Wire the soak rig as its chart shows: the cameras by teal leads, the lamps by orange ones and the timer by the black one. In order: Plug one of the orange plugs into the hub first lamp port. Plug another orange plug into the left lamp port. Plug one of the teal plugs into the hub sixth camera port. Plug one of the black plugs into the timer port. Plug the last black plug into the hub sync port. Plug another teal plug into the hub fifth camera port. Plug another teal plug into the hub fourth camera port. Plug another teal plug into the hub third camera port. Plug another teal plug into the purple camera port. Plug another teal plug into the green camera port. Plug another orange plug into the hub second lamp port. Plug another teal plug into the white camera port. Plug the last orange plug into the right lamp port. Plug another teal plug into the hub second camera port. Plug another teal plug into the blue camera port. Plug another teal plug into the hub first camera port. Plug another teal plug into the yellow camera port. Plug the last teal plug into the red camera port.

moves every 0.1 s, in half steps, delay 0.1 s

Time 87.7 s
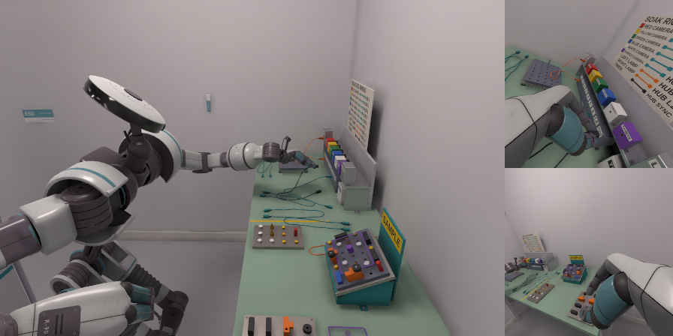C524 R449603332504571570599487508013t522534653i523581655m508554593e320607320 L571661600585548479485484402000t522456653i524429655m509444579e423665631

L515540423491492524500
L541566437494490521500
L555582457496490517500t502487496i502513496
L560586471498494513500t502491497i502509497e560548441
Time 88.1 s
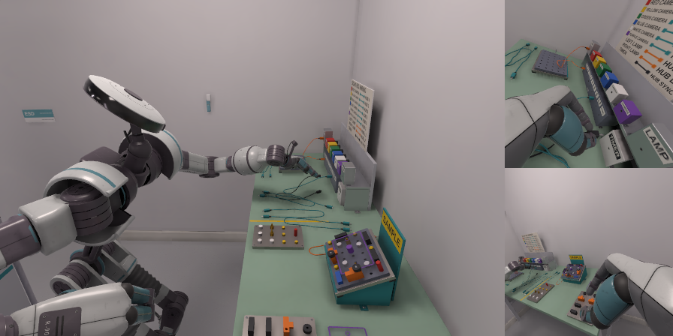C524 R450604331503571570599487508013t522534653i523581655m508554593e320607319 L574671586579558480492478403000t522456653i524428655m509444579e433670625

L554576482498496507500t502493498i501507498e541534456
L545564490t502492498i501509497e528526468
L532548494498500501500t501490498i501510497
L521534497t502488497i502511497
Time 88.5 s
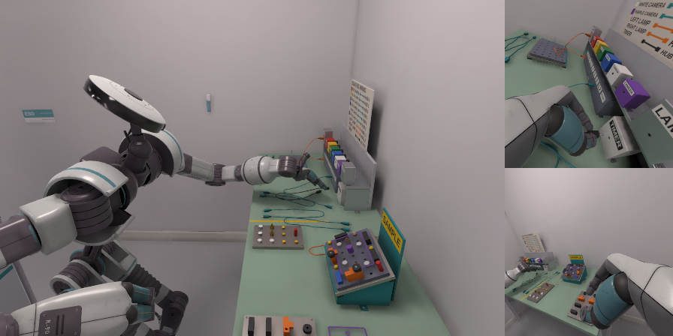C524 R450604332504571570599487508013t522534653i523581655m508554593e320607319 L584685583577561482496476403000t522457653i524428655m509444579e443678616

L511516501t502487496i502513496
L503508500t502490497i502510497
Lt502494498i501507498
L500500500
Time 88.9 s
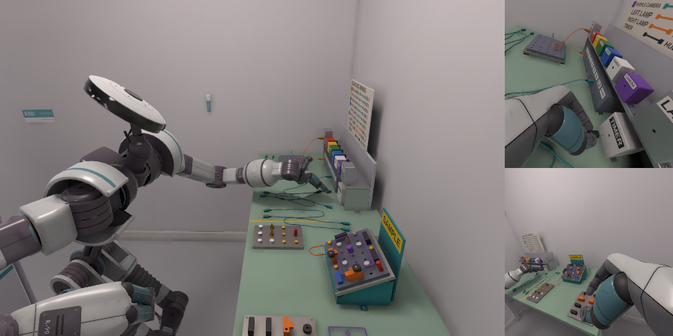C524 R450603332504571570599487508013t522534653i523581655m508554593e320607319 L586689583577562481496476403000t522456653i524428655m509444578e444680613

Lm500500501
Lt501493498
hold
L504502499500498500500
L511506498502496499500
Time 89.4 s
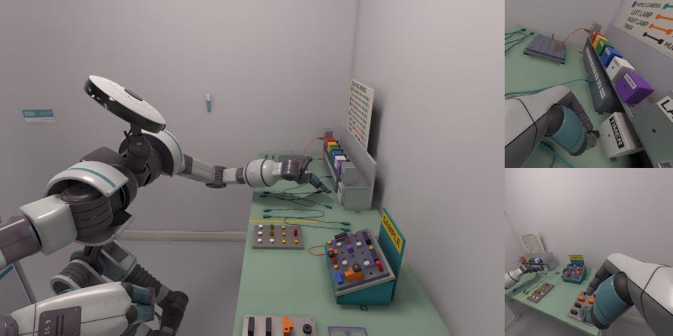C524 R450603332504571570599487508013t522534653i523581655m508554593e320607319 L587689583577561481496476403000t523457653i524428655m509444579e444680613

L517508495500494497500
L520508496500494497500
L517508495499496498500
L514504498500496500500
